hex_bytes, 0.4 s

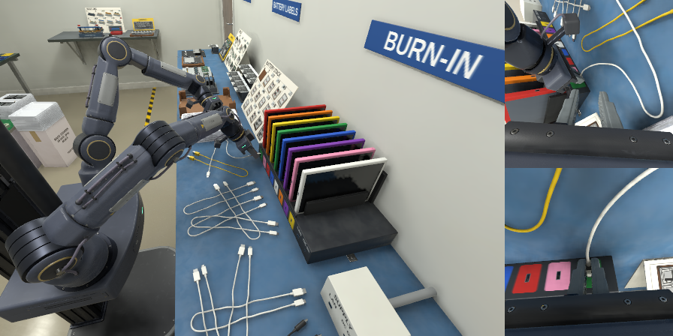R 21 573 778, 55 82 14, -24 0 97, 7. L -111 496 873, 57 57 -59, -40 82 41, 28. Base. Camera 607, 1 64 77, 100 -1 0

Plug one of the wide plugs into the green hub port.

7C9800819800800800F658047FF7FD800800800BDD800800800
